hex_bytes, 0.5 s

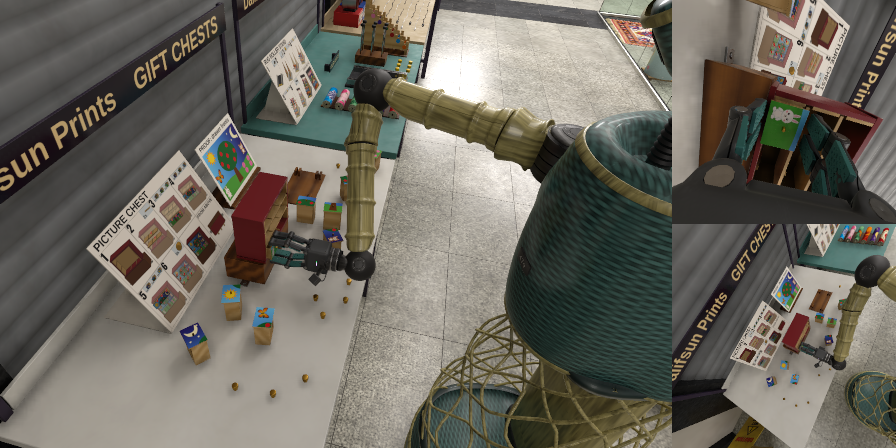R -114 878 887, -97 0 23, 0 -100 1, 56. Base. Camera 987, 3 66 75, 100 -5 0

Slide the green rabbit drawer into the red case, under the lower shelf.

80280876880080080080B800800800
